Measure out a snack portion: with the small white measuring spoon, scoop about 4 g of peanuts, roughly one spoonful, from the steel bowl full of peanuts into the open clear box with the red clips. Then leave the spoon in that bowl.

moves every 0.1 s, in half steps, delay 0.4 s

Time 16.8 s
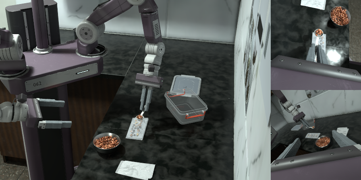C530 R439706568589528537534515407110e377626561 L515734623486586451404499526009e504615662

L562494568502474499500
L564496567504474499500
L564500567504472499500
L564504565501472497500
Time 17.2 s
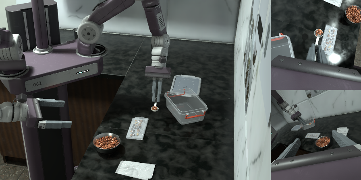C530 R439706568589528537534515407110e377626561 L528731638495587450400498507009e505614673

L563504564501474497500
L557504557502476499500
L548502550502478499500
L538502538501482497500
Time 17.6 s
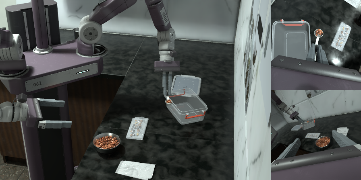C530 R439706568589528537534515407110e377626561 L542732652505587451401499487009e507617681

L528500527501488497500
L513500515
hold
L498498501502498499500
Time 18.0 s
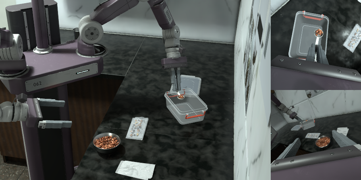C530 R439706568589528537534515407110e377626561 L553733662513587453404499472009e509620687

hold
hold
L501496502506502498500
L503494501514504498500
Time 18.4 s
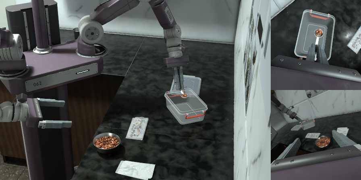C530 R439706568589528537534515407110e377626561 L555733664514588454405500469009e509621687

L503494501524506496500
L504492499532508496500
L504490499536510494500
L506488498538510494500
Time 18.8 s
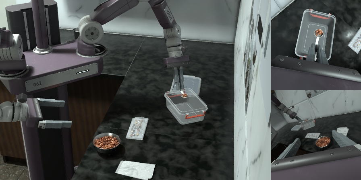C530 R439706568589528537534515407110e377626561 L555732665515590458405502470009e508620686

L506488498538510494500
L505490496538508494500
L503490495538508494500
L502490493538510494500
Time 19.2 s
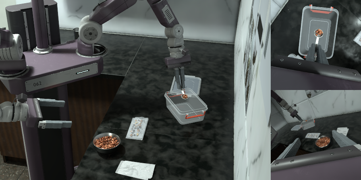C530 R439706568589528537534515407110e377626561 L556731664516597481403512478009e506615676

L502492493538510494500
L500494494539508496500
L500492494539508496500
L501492491538510494500
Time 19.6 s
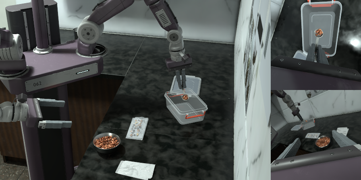C530 R439706568589528537534515407110e377626561 L558729663520598507403521490009e504613665

L501492491538510494500
L501492489537508492500
L498492488537508492500
L498494488540510493500
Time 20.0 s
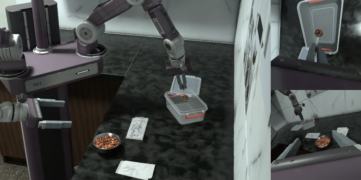C530 R439706568589528537534515407110e377626561 L558728661525592531403525503009e503616654

L498494488539510496500
L498494486538510494500
L498494486538510494500
L498496486538510494500
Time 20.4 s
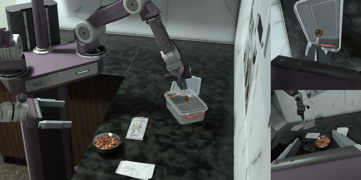C530 R439706568589528537534515407110e377626561 L558727658532578554405527517009e503623642

L497496484538510494500
L497498484538510494500
L496498487538510494500
L496498487538510494500
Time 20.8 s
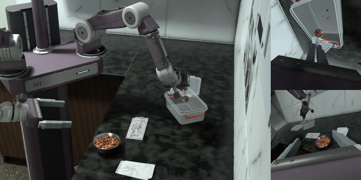C530 R439706568589528537534515407110e377626561 L558726655539559570408524531009e502634631

L496500487536510494500
L495500485536510494500
L495496485538510494500
L496488487538510494500
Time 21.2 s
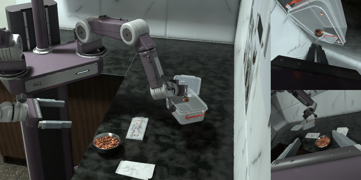C530 R439706568589528537534515407110e377626561 L558725651547536581412517543009e500649623

L496482487538510494500
L496478489535510493500
L498486494522506495500
L498494501
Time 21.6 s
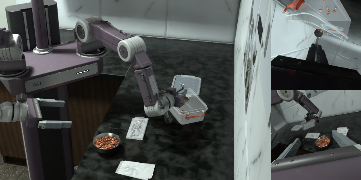C530 R439706568589528537534515407110e377626561 L557724647553511584415507553009e497664619

L499498503
hold
hold
hold
